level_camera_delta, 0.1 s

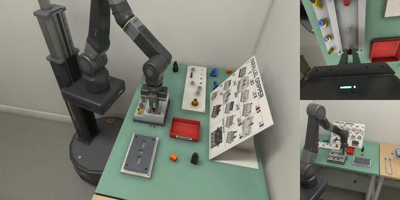R 15 692 689, 0 100 0, 98 0 -21, 13. Base. Camera 774, 0 68 73, 100 1 0

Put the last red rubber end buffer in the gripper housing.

R500503500500500500487 B500500500
